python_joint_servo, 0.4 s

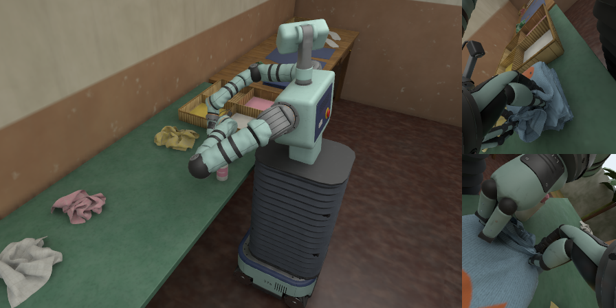R joints 81 27 -83 87 115 -53 -26, 408 85 80, 1 0 -100, -28 96 0, 0, tips 12 27 105, 18 38 104, 3 39 105. L joints 48 52 -64 133 63 -70 42, 325 54 80, 1 0 -100, -41 91 0, 0, tips 8 -37 105, 18 -47 106, 3 -53 103. Torso joints 250. Base. Camera -280 1218 1016, 37 -71 -60, -88 -47 2
right.servo_j([1.410, 0.471, -1.445, 1.522, 2.009, -0.929, -0.455])
right.gripper.move(0.000)
right.move_thumb(0.012, 0.027, 0.105)
right.move_index(0.018, 0.038, 0.104)
right.move_middle(0.003, 0.039, 0.105)
left.servo_j([0.839, 0.900, -1.119, 2.327, 1.107, -1.216, 0.736])
left.gripper.move(0.000)
left.move_thumb(0.008, -0.037, 0.105)
left.move_index(0.018, -0.047, 0.106)
left.move_middle(0.003, -0.053, 0.103)
torso.move(0.250)
base.move(0.000, 0.000, 0.000)

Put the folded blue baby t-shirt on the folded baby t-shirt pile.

right.servo_j([1.415, 0.478, -1.443, 1.532, 2.011, -0.932, -0.448])
right.gripper.move(0.042)
right.move_thumb(0.013, 0.010, 0.104)
right.move_index(0.018, 0.068, 0.105)
right.move_middle(0.004, 0.066, 0.105)
left.servo_j([0.849, 0.899, -1.120, 2.334, 1.120, -1.231, 0.749])
left.gripper.move(0.041)
left.move_thumb(0.014, -0.011, 0.103)
left.move_index(0.018, -0.069, 0.105)
left.move_middle(0.004, -0.068, 0.105)
